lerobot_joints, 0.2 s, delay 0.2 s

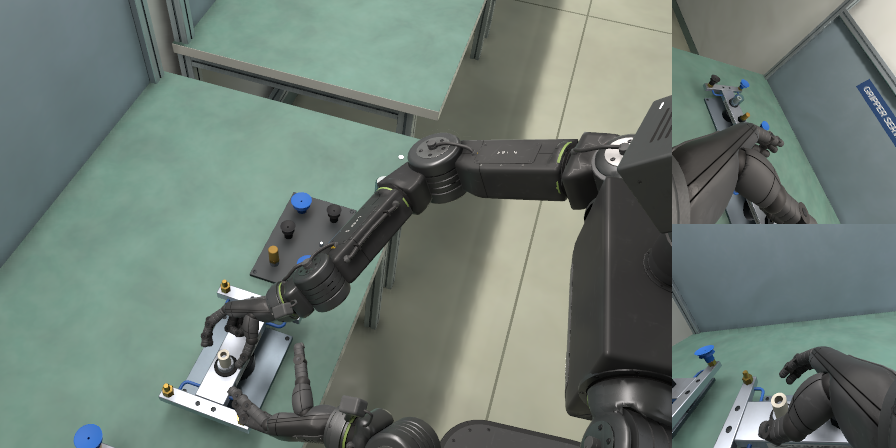R joints 63 19 -82 86 17 -50 124, 623 69 928, 26 70 -67, 93 -37 -3, 54, tips 13 6 105, 20 73 105, 6 73 105, -8 34 55, -18 33 50. L joints 20 55 -15 142 28 -63 149, 501 180 1135, 63 -77 -6, -69 -60 41, 81, tips 13 10 103, 18 -89 104, 3 -89 105, -11 -90 102, -24 -88 86. Torso joints 738. Base. Camera 333 535 1942, 14 -59 -79, -97 -24 1
{"right_j1.pos": 63.3, "right_j2.pos": 18.8, "right_j3.pos": -81.9, "right_j4.pos": 86.1, "right_j5.pos": 17.5, "right_j6.pos": -49.8, "right_j7.pos": 124.3, "right_grip.pos": 67, "right_thumb_x.pos": 12.8, "right_thumb_y.pos": 6.1, "right_thumb_z.pos": 104.6, "right_index_x.pos": 19.6, "right_index_y.pos": 73.0, "right_index_z.pos": 104.9, "right_middle_x.pos": 5.7, "right_middle_y.pos": 72.8, "right_middle_z.pos": 105.2, "right_ring_x.pos": -8.1, "right_ring_y.pos": 34.0, "right_ring_z.pos": 55.4, "right_little_x.pos": -18.0, "right_little_y.pos": 33.1, "right_little_z.pos": 49.8, "left_j1.pos": 20.2, "left_j2.pos": 55.0, "left_j3.pos": -15.2, "left_j4.pos": 141.9, "left_j5.pos": 27.6, "left_j6.pos": -63.1, "left_j7.pos": 148.9, "left_grip.pos": 100, "left_thumb_x.pos": 12.7, "left_thumb_y.pos": 10.3, "left_thumb_z.pos": 103.3, "left_index_x.pos": 17.7, "left_index_y.pos": -89.0, "left_index_z.pos": 104.3, "left_middle_x.pos": 3.4, "left_middle_y.pos": -89.5, "left_middle_z.pos": 105.3, "left_ring_x.pos": -10.6, "left_ring_y.pos": -90.1, "left_ring_z.pos": 102.1, "left_little_x.pos": -23.6, "left_little_y.pos": -87.9, "left_little_z.pos": 85.7, "t1.pos": 737.7, "forward.pos": 0.0, "left.pos": 0.0, "turn_left.pos": 0.0}

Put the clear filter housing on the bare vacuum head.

{"right_j1.pos": 70.0, "right_j2.pos": 34.2, "right_j3.pos": -84.4, "right_j4.pos": 101.1, "right_j5.pos": 32.0, "right_j6.pos": -52.6, "right_j7.pos": 112.2, "right_grip.pos": 68, "right_thumb_x.pos": 12.7, "right_thumb_y.pos": 5.3, "right_thumb_z.pos": 104.5, "right_index_x.pos": 19.5, "right_index_y.pos": 73.0, "right_index_z.pos": 104.9, "right_middle_x.pos": 5.6, "right_middle_y.pos": 73.0, "right_middle_z.pos": 105.2, "right_ring_x.pos": -8.1, "right_ring_y.pos": 33.6, "right_ring_z.pos": 54.7, "right_little_x.pos": -17.4, "right_little_y.pos": 33.2, "right_little_z.pos": 50.4, "left_j1.pos": 20.0, "left_j2.pos": 55.0, "left_j3.pos": -15.2, "left_j4.pos": 142.0, "left_j5.pos": 27.5, "left_j6.pos": -63.0, "left_j7.pos": 148.9, "left_grip.pos": 100, "left_thumb_x.pos": 12.6, "left_thumb_y.pos": 10.3, "left_thumb_z.pos": 103.3, "left_index_x.pos": 17.8, "left_index_y.pos": -89.0, "left_index_z.pos": 104.3, "left_middle_x.pos": 3.4, "left_middle_y.pos": -89.5, "left_middle_z.pos": 105.3, "left_ring_x.pos": -10.6, "left_ring_y.pos": -90.1, "left_ring_z.pos": 102.1, "left_little_x.pos": -23.6, "left_little_y.pos": -87.9, "left_little_z.pos": 85.7, "t1.pos": 738.1, "forward.pos": 0.0, "left.pos": 0.0, "turn_left.pos": 0.0}
